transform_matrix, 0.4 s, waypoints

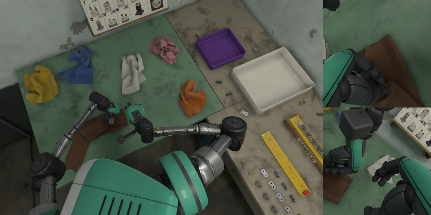R 409 -161 954, 26 0 -97, 97 1 26, 45, tips 15 17 124, 24 77 125, 7 77 125, -10 41 66, -22 39 60. L 485 -51 857, -1 50 -87, -10 86 50, 0, tips 15 -40 124, 21 -56 126, 4 -55 125, -12 -49 122, -27 -51 109. Base. Camera -27 -108 2042, 35 -16 -92, -43 -90 0
right matrix: -0.010 0.966 0.260 0.409 1.000 0.010 0.002 -0.161 -0.001 0.260 -0.966 0.954; gripper: 0.045; thumb: 0.015 0.017 0.124; index: 0.024 0.077 0.125; middle: 0.007 0.077 0.125; ring: -0.010 0.041 0.066; little: -0.022 0.039 0.060
left matrix: -0.995 -0.100 -0.009 0.485 -0.092 0.862 0.499 -0.051 -0.042 0.497 -0.867 0.857; gripper: 0.000; thumb: 0.015 -0.040 0.124; index: 0.021 -0.056 0.126; middle: 0.004 -0.055 0.125; ring: -0.012 -0.049 0.122; little: -0.027 -0.051 0.109
base: 0.000 0.000 0.000

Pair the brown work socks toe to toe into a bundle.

right matrix: -0.009 0.966 0.260 0.409 1.000 0.009 0.002 -0.161 -0.001 0.260 -0.966 0.954; thumb: 0.015 0.016 0.124; little: -0.021 0.039 0.059
left matrix: -0.995 -0.101 -0.009 0.485 -0.092 0.862 0.499 -0.053 -0.043 0.497 -0.867 0.857; gripper: 0.006; thumb: 0.015 -0.036 0.125; index: 0.021 -0.058 0.126; middle: 0.004 -0.058 0.125; ring: -0.012 -0.057 0.122; little: -0.027 -0.058 0.109
base: 0.000 0.000 0.001
